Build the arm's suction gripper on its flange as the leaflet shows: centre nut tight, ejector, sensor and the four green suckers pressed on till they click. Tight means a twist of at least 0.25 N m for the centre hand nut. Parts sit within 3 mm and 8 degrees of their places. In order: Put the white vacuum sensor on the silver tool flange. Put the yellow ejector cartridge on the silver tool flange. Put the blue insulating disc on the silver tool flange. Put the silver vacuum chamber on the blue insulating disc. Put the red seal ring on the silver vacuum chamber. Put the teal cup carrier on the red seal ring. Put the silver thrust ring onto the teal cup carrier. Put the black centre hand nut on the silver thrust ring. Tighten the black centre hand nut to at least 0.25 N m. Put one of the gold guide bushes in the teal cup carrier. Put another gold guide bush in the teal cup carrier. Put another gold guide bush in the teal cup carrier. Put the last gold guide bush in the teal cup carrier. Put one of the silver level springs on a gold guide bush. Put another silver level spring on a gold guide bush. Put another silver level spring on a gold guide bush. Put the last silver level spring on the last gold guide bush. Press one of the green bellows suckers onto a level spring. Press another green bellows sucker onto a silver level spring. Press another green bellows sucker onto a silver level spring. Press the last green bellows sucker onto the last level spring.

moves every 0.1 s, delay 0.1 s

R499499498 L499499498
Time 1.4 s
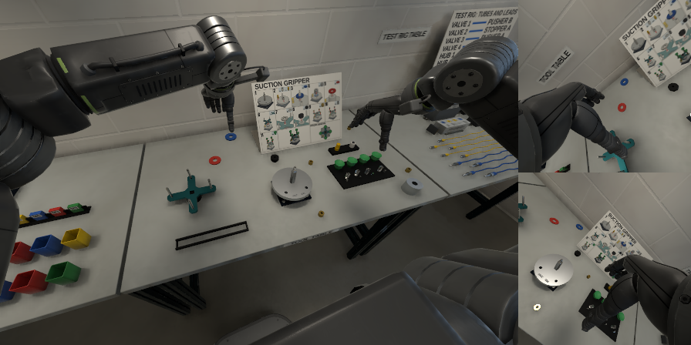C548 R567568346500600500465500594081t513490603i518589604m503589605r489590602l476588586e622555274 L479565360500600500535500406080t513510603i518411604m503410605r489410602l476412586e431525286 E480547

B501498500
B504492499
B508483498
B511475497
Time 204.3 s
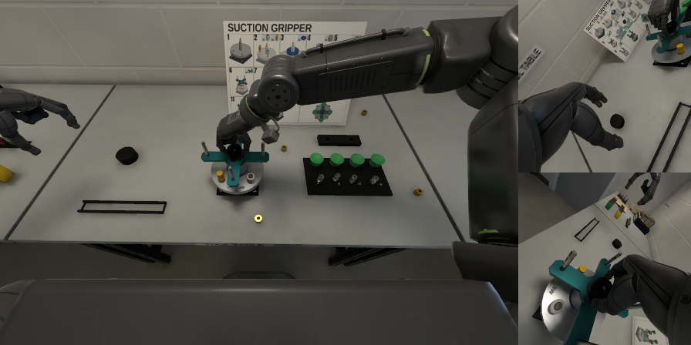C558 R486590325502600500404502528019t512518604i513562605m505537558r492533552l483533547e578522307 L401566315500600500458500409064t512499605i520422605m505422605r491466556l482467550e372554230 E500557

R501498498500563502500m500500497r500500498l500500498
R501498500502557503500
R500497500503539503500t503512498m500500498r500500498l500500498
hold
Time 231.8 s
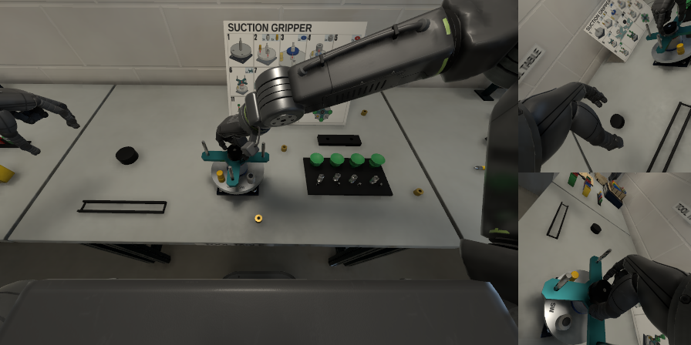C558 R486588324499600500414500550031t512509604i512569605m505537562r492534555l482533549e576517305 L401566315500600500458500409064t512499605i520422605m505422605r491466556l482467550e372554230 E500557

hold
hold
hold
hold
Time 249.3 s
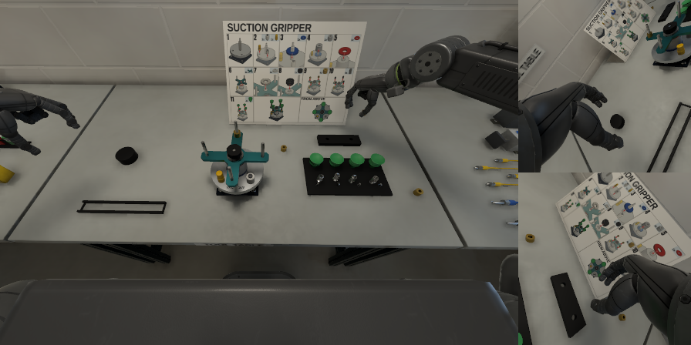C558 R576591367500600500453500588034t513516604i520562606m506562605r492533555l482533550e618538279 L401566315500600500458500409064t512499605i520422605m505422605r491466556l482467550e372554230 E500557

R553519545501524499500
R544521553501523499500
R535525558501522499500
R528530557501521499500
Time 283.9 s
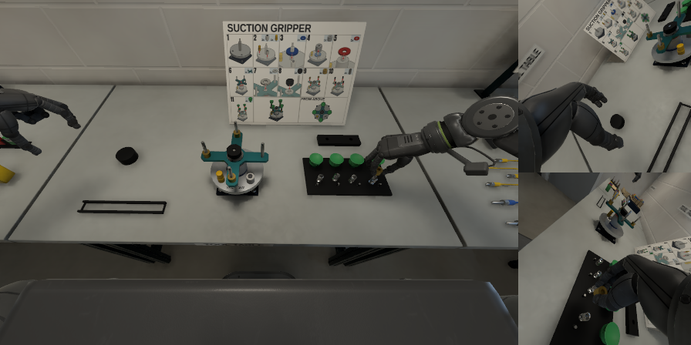C558 R569595317501600500403501526011t513525605i520547605m505549606r492535549l482535544e629548252 L401566315500600500458500409064t512499605i520422605m505422605r491466556l482467550e372554230 E500557

R429475507e484489553
R429475507e481488556
R429476506e476488558
R429476506e470486559
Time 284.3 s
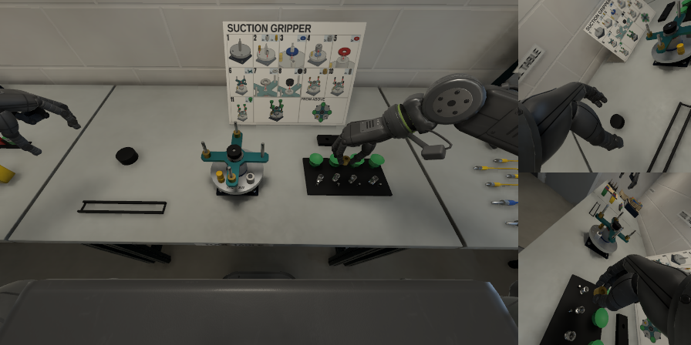C558 R547588320501600500403501526011t513525605i520547605m505549606r492535549l482535544e624545269 L401566315500600500458500409064t512499605i520422605m505422605r491466556l482467550e372554230 E500557

R429475506e464484559
R429475506e459481557
R429475506e454479554
R431477506e449479550
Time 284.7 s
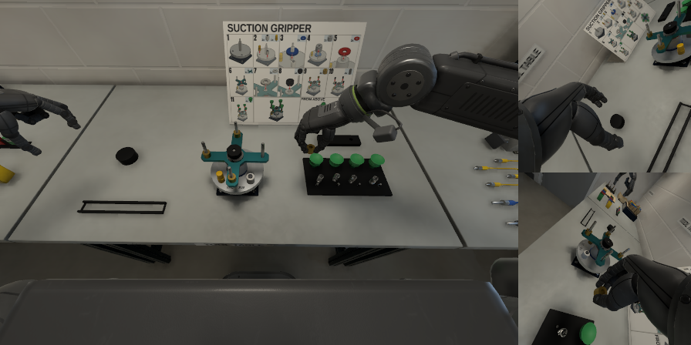C558 R524580322501600499403501526011t513525605i520547605m505549606r492535549l482535544e611539288 L401566315500600500458500409064t512499605i520422605m505422605r491466556l482467550e372554230 E500557

R440483505e453484541
R452490504e460489531
R470498502e473494519
R485503501t499509498m500493497r500501499
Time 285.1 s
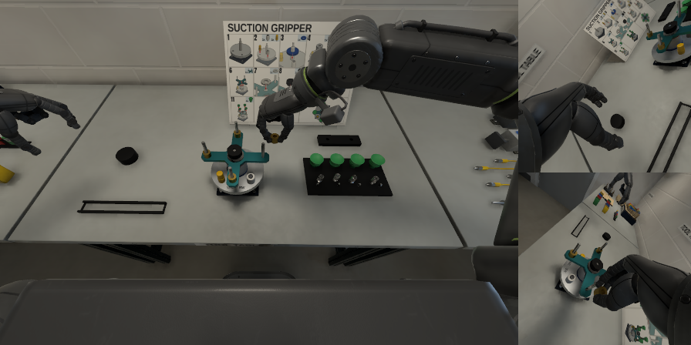C558 R505575323501600499403501526011t513525605i520547605m505549606r492535549l482535544e599534299 L401566315500600500458500409064t512499605i520422605m505422605r491466556l482467550e373554230 E500557

R495504500
R499504500
hold
hold
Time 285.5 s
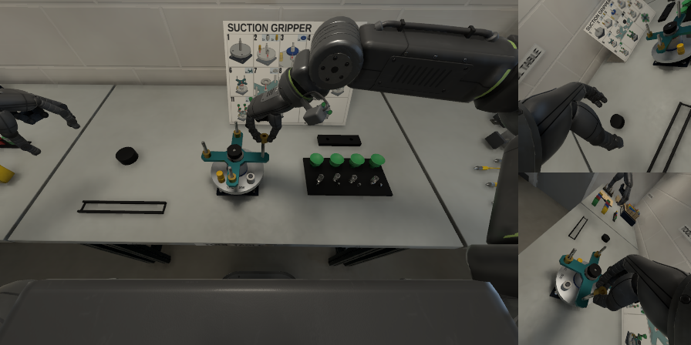C558 R502576324500600500403500526011t512524605i520547605m506549606r492536548l482535544e597535300 L401566315500600500458500409064t512499605i520422605m505422605r491466556l482467550e372554230 E500557

R501500499
hold
hold
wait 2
R502499499i500499499
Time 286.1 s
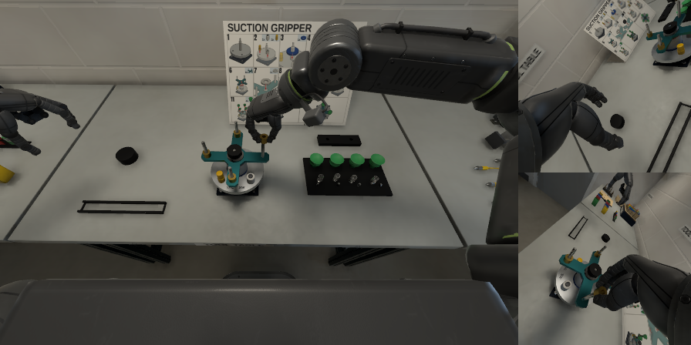C558 R502576324500600500403500526011t512524605i520547605m506549606r492536548l482535544e597535300 L401566315500600500458500409064t512499605i520422605m505422605r491466556l482467550e372554230 E500557

hold
hold
hold
hold
R501499498502500500500
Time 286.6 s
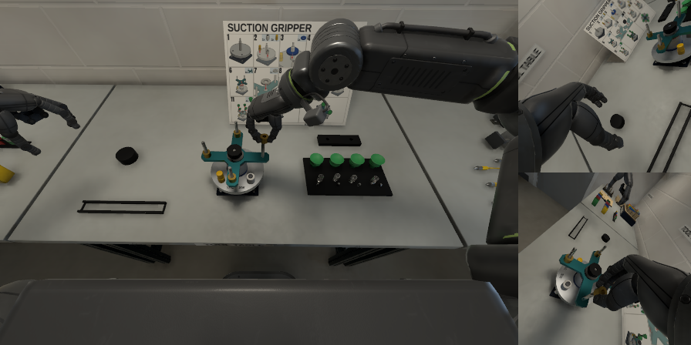C558 R503576324500600500403500526011t512524605i520547605m506549606r492536548l482535544e598535300 L401566315500600500458500409064t512499605i520422605m505422605r491466556l482467550e372554230 E500557

R500499497504500499500
R499500497505500499500
R499503498
R500505498
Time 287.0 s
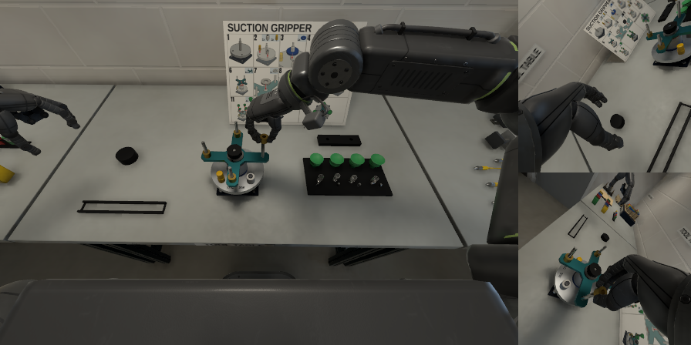C558 R502576324501600504403500526011t512524605i520547605m506549606r492536548l482535544e597534300 L401566315500600500458500409064t512499605i520422605m505422605r491466556l482467550e372554230 E500557

R501507499
R501507499
R501507499
R501507499
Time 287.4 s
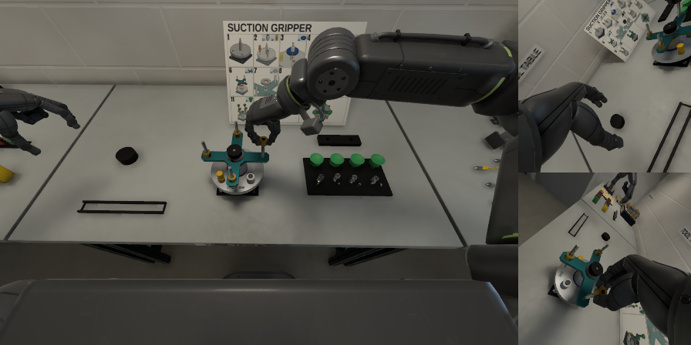C558 R502579324501600504403500526011t512524605i520547605m506549606r492536548l482535544e597535300 L401566315500600500458500409064t512499605i520422605m505422605r491466556l482467550e372554230 E500557

R501507498
R501507499
R501507499
R501507499
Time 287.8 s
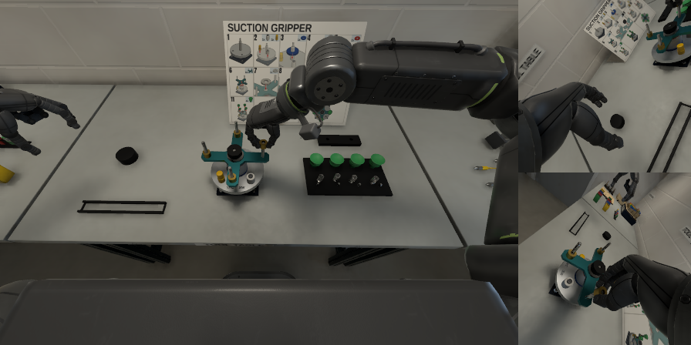C558 R502581323501600504403500526011t512524605i520547605m506549606r492536548l482535544e597536300 L401566315500600500458500409064t512499605i520422605m505422605r491466556l482467550e372554230 E500557

R501507499
R501507499
R501507499
R501507499
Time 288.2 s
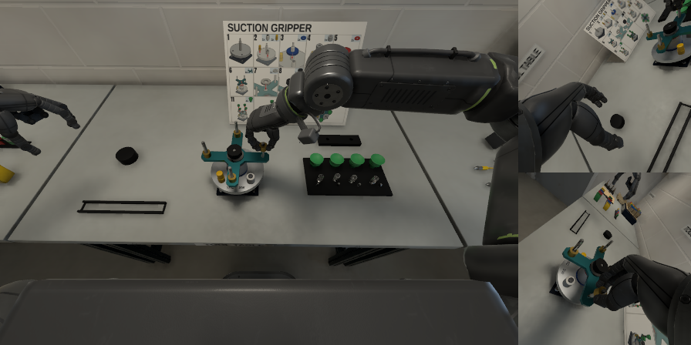C558 R502584324501600504403500526011t512524605i520547605m506549606r492536548l482535544e597538300 L401566315500600500458500409064t512499605i520422605m505422605r491466556l482467550e372554230 E500557

R501507499t501509497i500499500
R501507498
R501507498
R501507499
